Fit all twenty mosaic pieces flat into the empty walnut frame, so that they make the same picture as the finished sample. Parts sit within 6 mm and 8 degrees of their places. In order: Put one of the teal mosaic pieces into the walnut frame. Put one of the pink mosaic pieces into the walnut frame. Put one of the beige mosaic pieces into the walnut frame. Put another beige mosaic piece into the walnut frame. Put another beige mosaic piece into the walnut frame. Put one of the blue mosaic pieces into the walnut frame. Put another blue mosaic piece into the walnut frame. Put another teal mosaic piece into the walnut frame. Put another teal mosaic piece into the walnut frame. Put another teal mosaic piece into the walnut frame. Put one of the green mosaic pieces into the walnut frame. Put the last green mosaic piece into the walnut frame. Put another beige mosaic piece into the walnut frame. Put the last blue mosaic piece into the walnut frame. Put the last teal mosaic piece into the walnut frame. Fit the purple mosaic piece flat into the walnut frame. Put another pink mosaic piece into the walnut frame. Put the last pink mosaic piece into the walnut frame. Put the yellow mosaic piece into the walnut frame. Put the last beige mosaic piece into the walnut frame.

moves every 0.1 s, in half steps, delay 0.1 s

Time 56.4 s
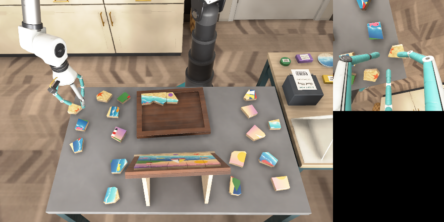C556 R401716407501600500429501571056t500466699i530517699m470517699e414567457

R466522495
R482514499500496503500
R492504500
R500500500
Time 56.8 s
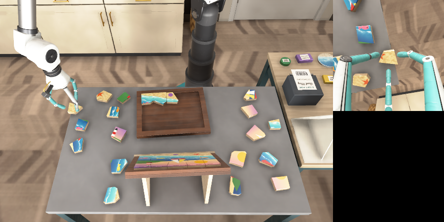C556 R397719407500600500427500569056t500466699i530517699m470517699e413571457

hold
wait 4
R504496498
hold
hold
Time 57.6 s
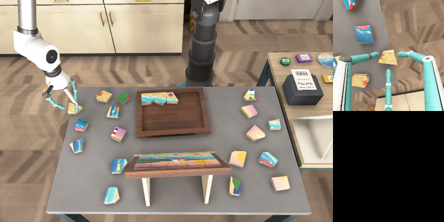C556 R398719407500600500427500569056t500466699i530517699m470517699e413571457

hold
R503500500
R503506500
R503512497
R501516499
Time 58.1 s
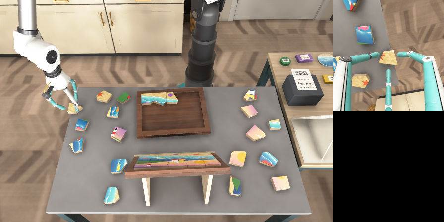C556 R398720407500600500427500569056t500466699i530517699m470517699e413572456

R501516499
R503516500
R503514500
R503510500500500500500
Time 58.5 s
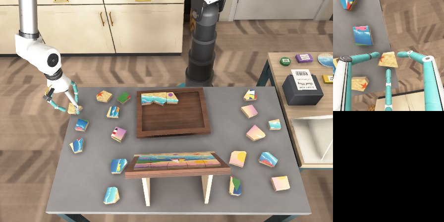C556 R398723406500600500427500569056t500466699i530517699m470517699e413575455

hold
hold
hold
Rt500505500i496498500m504498500
hold
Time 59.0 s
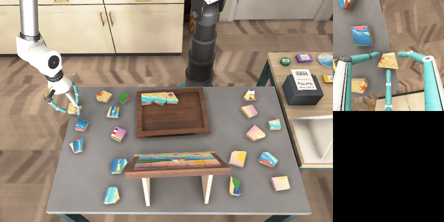C556 R397724406500600500427500569056t500466699i530517699m470517699e412575454

Rt500505500i496498500m504498500
Rt500505500i496498500m504498500
Ri496498500m504498500
Rm502498500
